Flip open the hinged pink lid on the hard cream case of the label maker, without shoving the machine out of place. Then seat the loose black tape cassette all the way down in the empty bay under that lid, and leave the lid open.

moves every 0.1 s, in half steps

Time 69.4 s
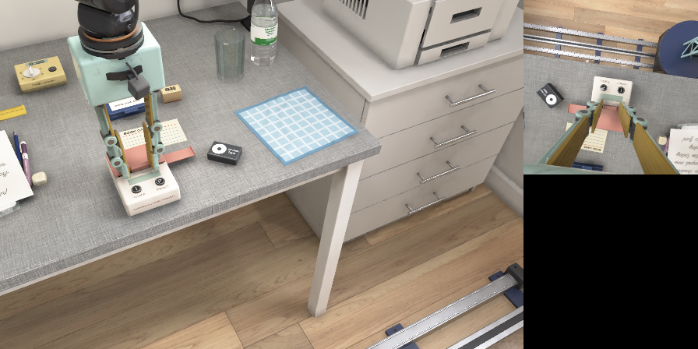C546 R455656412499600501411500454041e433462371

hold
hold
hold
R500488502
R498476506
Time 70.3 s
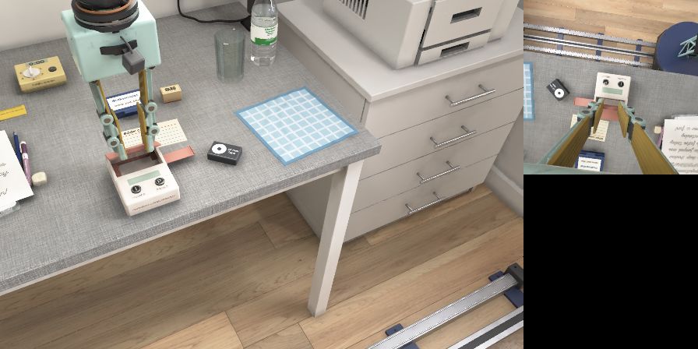C546 R453646416499600501411500454036e429456367

R481468532
R481476534
R479482538
R479486540
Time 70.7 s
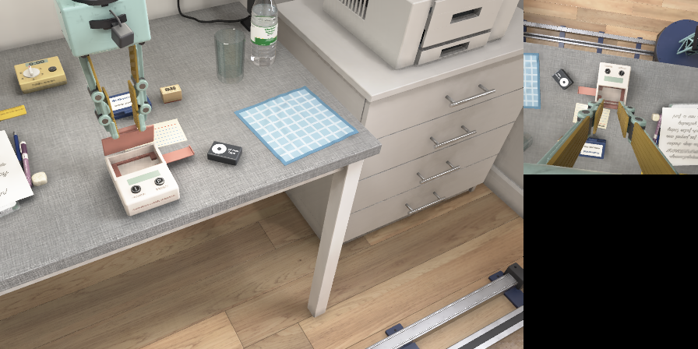C546 R450641422499600501411500454036e424454368

R479496538
R481504536
R485506532
R489508526502500500516
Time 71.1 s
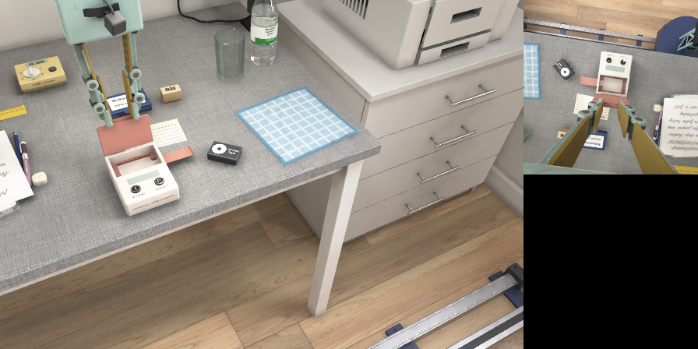C546 R446641430499600501411500454036e420457372

R494506516
hold
hold
hold
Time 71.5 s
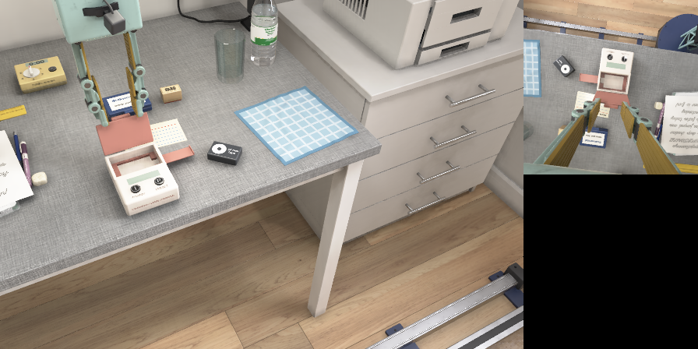C546 R445642432499600501411500454052e420457373

hold
hold
hold
R512486494500502500520
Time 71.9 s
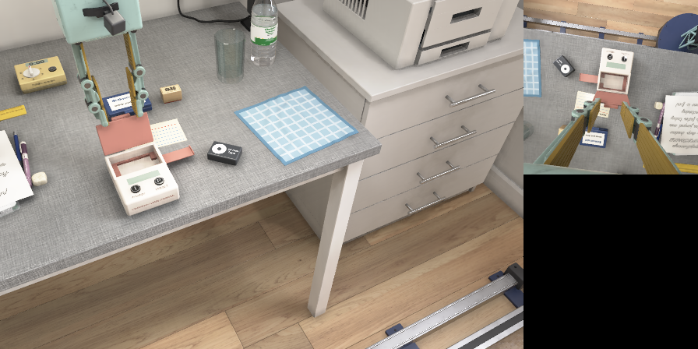C546 R445642432499600502411500454052e420457373

R530474489500506500500
R554478479500518500500
R577498472500530500500
R587516464500536502500
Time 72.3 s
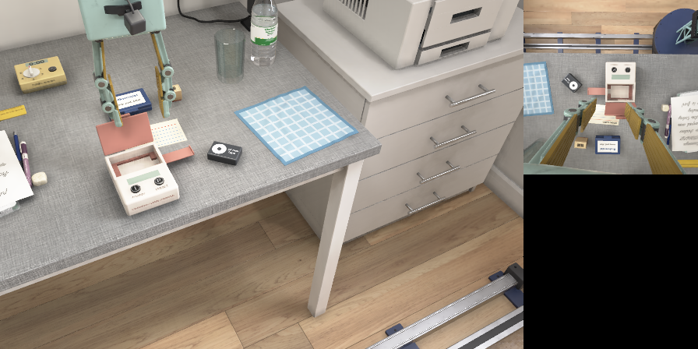C546 R456638428500600502406500466072e426455368

R585528458500538500500
R575550458500538498500
R565566463500536498500
R568566489498536498500
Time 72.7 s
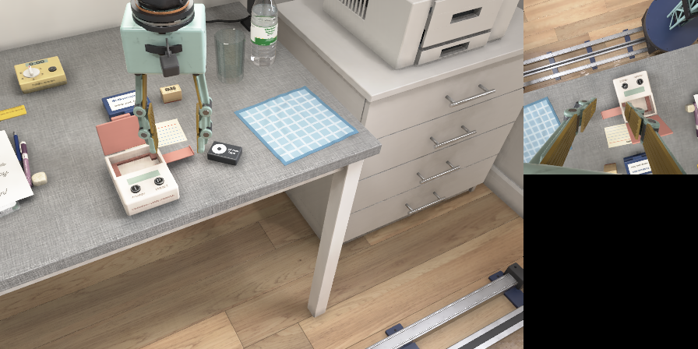C546 R475650418498600502400498498072e441462366

R576552524498538496500
R575534552500536496500
R571520564500534496500
R555514555500524496500
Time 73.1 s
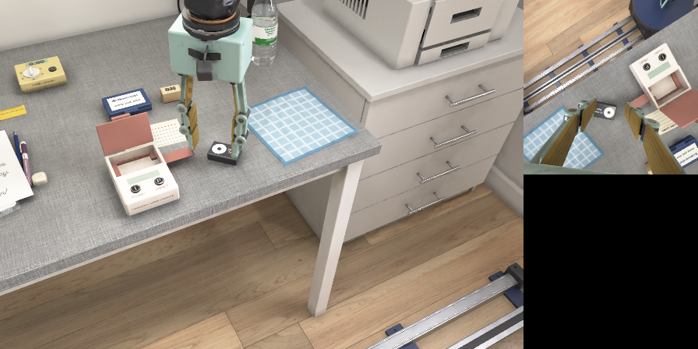C546 R491657429499600500403499524072e451476371

R535514541502514496500
R516510522
hold
hold
